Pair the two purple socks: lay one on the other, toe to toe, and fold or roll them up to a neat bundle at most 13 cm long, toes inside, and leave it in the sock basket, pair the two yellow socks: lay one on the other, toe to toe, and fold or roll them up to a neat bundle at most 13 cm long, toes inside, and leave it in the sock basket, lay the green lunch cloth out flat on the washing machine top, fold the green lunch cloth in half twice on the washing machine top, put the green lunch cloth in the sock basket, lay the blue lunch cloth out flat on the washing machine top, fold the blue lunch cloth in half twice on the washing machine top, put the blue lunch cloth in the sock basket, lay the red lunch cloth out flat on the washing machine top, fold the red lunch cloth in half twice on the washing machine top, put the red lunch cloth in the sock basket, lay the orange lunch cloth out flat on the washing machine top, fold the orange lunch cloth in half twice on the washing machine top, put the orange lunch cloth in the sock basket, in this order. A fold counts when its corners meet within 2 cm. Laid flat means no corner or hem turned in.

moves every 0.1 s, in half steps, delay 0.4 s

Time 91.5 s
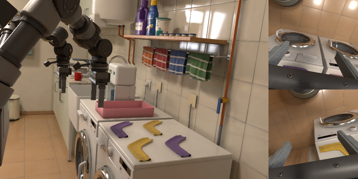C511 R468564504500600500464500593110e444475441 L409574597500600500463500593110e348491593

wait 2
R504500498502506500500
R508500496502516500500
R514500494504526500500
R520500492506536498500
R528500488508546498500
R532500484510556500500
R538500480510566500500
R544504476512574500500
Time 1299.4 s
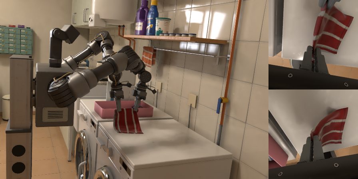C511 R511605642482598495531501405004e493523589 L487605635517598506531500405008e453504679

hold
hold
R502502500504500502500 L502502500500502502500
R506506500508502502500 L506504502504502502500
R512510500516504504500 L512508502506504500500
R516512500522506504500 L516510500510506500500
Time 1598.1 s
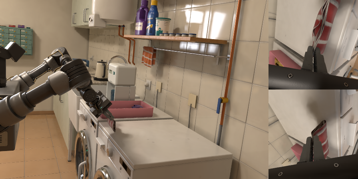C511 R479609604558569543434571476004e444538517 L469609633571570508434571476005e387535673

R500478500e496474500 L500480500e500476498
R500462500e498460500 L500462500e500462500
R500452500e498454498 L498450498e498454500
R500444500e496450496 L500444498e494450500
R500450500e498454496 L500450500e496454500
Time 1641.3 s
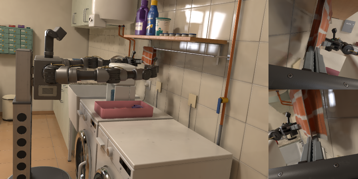C511 R538546771502489599600500498002e470558677 L524541807564489424423500436002e412555841

R488484496494494520500 L490486496492504518500
R488482494494494522500 L488482496490506520500
R488480494494496522500 L488482498490504522500
R486482494494496524500 L488484496490504522500
R486482494494496524500 L488486496490502522500
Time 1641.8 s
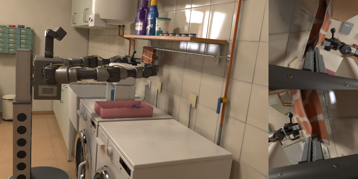C511 R537544770499492600600509501002e470556676 L523539806563492423422491438002e411553842

R486482494494498524500 L488486496488502522500
R486484494494500526500 L486486496488500524500
R484482492494500530500 L484486494486500526500
R482480492494500532500 L482484494486500528500
R480480490492500534500 L480486494484500530500
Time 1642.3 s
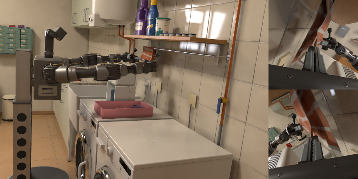C511 R533539769496497600595531505002e470550672 L520535805562497421424469442002e409548844

R478482492492500534500 L478484492482500532500
R478482490492500536500 L476486492482498532500
R476482490492500536500 L474486492482498532500
R476484490492502536500 L474488492482500534500
R474484490492502534500 L474490492484500532500
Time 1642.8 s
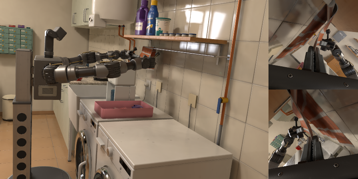C511 R530535767497501600585553502002e470547666 L516532804562501421433448447002e406545847

R472488488492500534500 L472490490484500532500
R468488486492500536500 L468492490482498532500e474486520
R466490486492502536500 L464492488482498532500e472488522
R466488486492504534500 L464492488484496530500
R476492490494502524500 L476494492490498520500
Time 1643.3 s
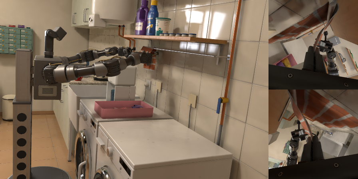C511 R523530765497507600562578497002e469543659 L509529802562507421455422458002e400541852

hold
R500500500500500502500
hold
hold
hold
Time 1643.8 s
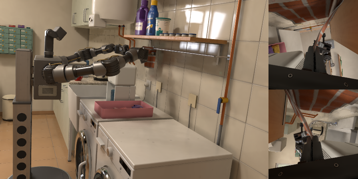C511 R516528762496511599540591491002e468542653 L502527799561511422475409467002e395539856

hold
L498498500
R502500498
hold
hold
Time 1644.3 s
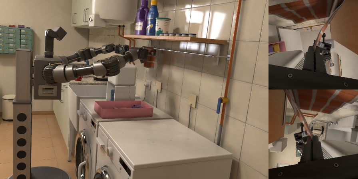C511 R516528762496511599540591491002e468542653 L502527799561511421475409467002e395539855

hold
R482496492496502514500 L482498496492498514500
R466492486494504528500 L466496490484496528500
R456488482492506536500e494496462 L454492486482494532500
R456490480492506536500e494496466 L452492486484494532500
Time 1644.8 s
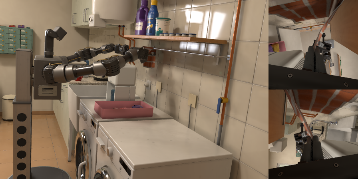C511 R516528762496511599540591491002e468542653 L502527799561511421475409467002e395539856

R458494482492506534500e494498468 L454496486484494530500
R458498482494504532500 L456500486484494530500
R458498482494504530500 L456498486486496526500
R456498480494504528500 L454498486488496524500
R454498480494504526500 L452498486488496522500
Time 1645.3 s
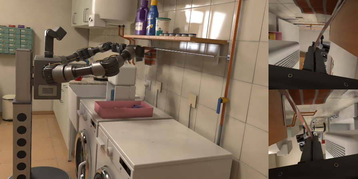C511 R507526758497515599516598485002e467541646 L493526796561516422497402479002e389539860

R454500480494506524500 L452498484488496522500
R454500480494506522500 L452500484488496522500
R454502478494504522500 L452500484490496520500
R452500480496504522500 L450500484490494520500
R452500480494506522500 L450500486490494520500
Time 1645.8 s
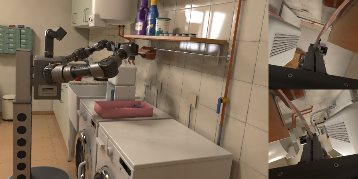C511 R496525754496519598491598481002e466543639 L482525792560519423519402491002e383540864

R454500480494506522500 L452500486490494522500
R454500480494506524500 L454500486488494522500
R456502480494506528500 L454502484488494524500
R454504480494508530500e490496476 L452504484486494526500
R452508480494508532500 L448506484484492528500
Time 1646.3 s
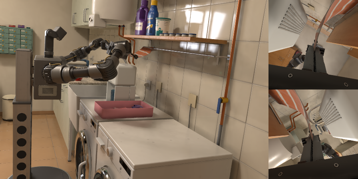C511 R484526750497523597472593477002e465544633 L470526788560523423536407501002e378540868

R448508478494510534500 L446508484482490530500e472498512
R448510478492510534500 L448510484484490530500e474494510
R452510478492510534500 L450510484484490530500e476492508
R458510482494508530500 L456510484486492528500
R464510484494508526500 L462510488486492524500
